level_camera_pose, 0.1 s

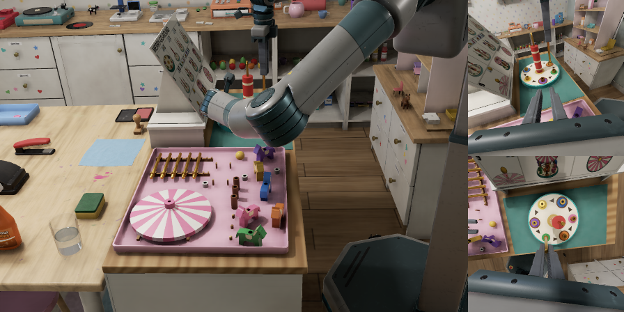R 76 597 1599, 0 100 0, 32 0 95, 9. L -17 658 1382, 22 52 83, 97 0 -25, 20. Base. Camera 1570, -3 50 86, 100 5 0
R519649650500600500532500595009 L496665596522552583597500475020 B500500500

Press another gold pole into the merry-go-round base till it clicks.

R517651667500600500532500595000 L490666591516569571598500478020
